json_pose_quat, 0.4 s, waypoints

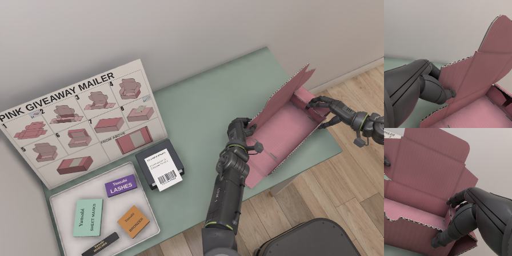R 524 -74 849, 40 46 -79, 87 8 49, 73, tips 11 -3 105, 18 81 106, 3 83 105, -11 80 102, -23 80 90. L 574 150 892, 11 -84 -54, -99 -9 -7, 0, tips 13 -33 104, 18 -42 105, 3 -41 105, -10 -39 102, -24 -40 92. Base. Camera 296 489 1738, 38 -17 -91, -43 -90 0
{"right": {"position": [0.524, -0.074, 0.849], "rotation": [0.012, 0.596, 0.735, 0.323], "gripper": 0.073, "thumb": [0.011, -0.003, 0.105], "index": [0.018, 0.081, 0.106], "middle": [0.003, 0.083, 0.105], "ring": [-0.011, 0.080, 0.102], "little": [-0.023, 0.080, 0.090]}, "left": {"position": [0.574, 0.150, 0.892], "rotation": [0.302, 0.635, -0.604, 0.375], "gripper": 0.000, "thumb": [0.013, -0.033, 0.104], "index": [0.018, -0.042, 0.105], "middle": [0.003, -0.041, 0.105], "ring": [-0.010, -0.039, 0.102], "little": [-0.024, -0.040, 0.092]}, "base": [0.000, 0.000, 0.000]}

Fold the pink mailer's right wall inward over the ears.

{"right": {"position": [0.529, -0.076, 0.844], "rotation": [-0.017, 0.596, 0.742, 0.306], "gripper": 0.072, "thumb": [0.013, -0.003, 0.105], "index": [0.018, 0.082, 0.105], "ring": [-0.011, 0.078, 0.102], "little": [-0.024, 0.079, 0.090]}, "left": {"position": [0.571, 0.149, 0.888], "rotation": [0.303, 0.636, -0.605, 0.372], "thumb": [0.014, -0.069, 0.082], "index": [0.015, -0.019, 0.091], "middle": [0.005, -0.029, 0.097], "ring": [-0.009, -0.034, 0.100], "little": [-0.023, -0.040, 0.092]}}
